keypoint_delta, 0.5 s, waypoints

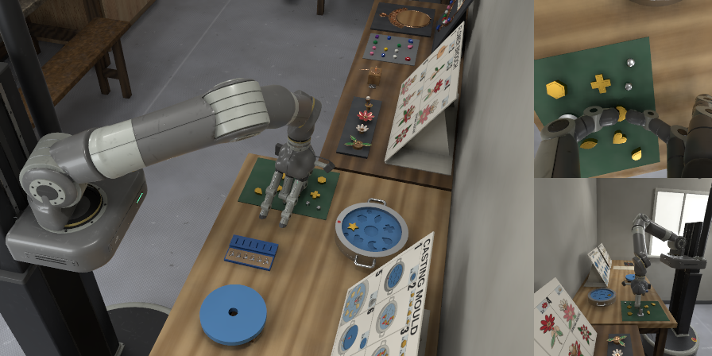R 64 1114 1099, -4 100 -6, -51 -8 -86, 9, tips 0 -18 158, 30 118 163, 0 14 160, -30 118 163. Camera 1122, -1 69 72, 100 1 0

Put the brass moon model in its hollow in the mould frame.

R501489499498500496503500504t500501499i500500501m500498499r500494504
